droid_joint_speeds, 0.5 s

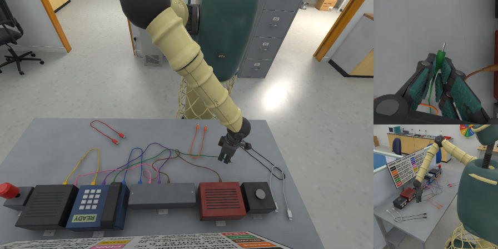R joints 115 12 39 110 -76 -41 19, 637 3 885, 0 0 -100, 87 -49 0, 11. Torso joints 735. Base. Camera 1024 -234 1593, -64 7 -77, 3 100 6

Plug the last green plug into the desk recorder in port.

[0.04, 0.02, -0.06, -0.08, 0.14, 0.00, 0.45, 1.00, 0.002, 0.000, 0.000, 0.000]
